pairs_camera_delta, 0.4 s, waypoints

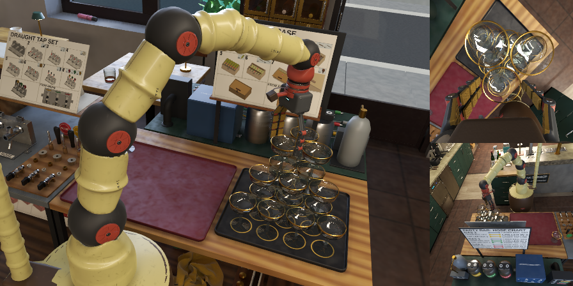R 219 -4 1142, -7 84 54, 42 52 -75, 100. Camera 944, 7 -84 -54

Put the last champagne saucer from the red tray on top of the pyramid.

position x=-7 y=-11 z=-10 rotation rx=-0.1 ry=+0.4 rz=+0.4 grip=+10
